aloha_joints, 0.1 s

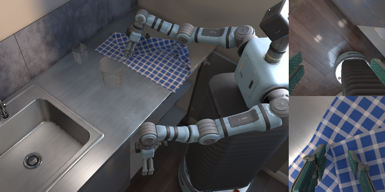R joints 65 30 38 23 -90 -17, 568 -453 950, 32 4 -95, -8 -99 -8, 44. L joints 63 0 42 0 -106 0, 552 212 911, 0 0 -100, 0 -100 0, 120. Torso joints 343. Camera 675 782 2090, -11 -61 -78, -99 12 4
[1.107, 0.000, 0.736, 0.000, -1.843, -0.001, 1.00, 1.132, 0.530, 0.671, 0.398, -1.572, -0.303, 0.36, 0.343]

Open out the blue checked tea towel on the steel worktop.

[1.106, 0.000, 0.737, -0.001, -1.844, -0.001, 1.00, 1.133, 0.528, 0.650, 0.396, -1.553, -0.310, 0.36, 0.343]
